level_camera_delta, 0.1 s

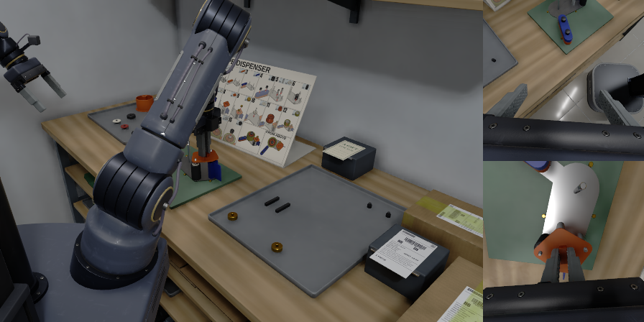R -108 514 1015, 0 100 0, 58 0 81, 11. L -548 381 1079, 57 82 -4, -7 0 -100, 110. Base. Camera 607, 0 47 88, 100 0 0

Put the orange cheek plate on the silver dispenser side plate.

R500503500500500500489 L500500500 B500500500
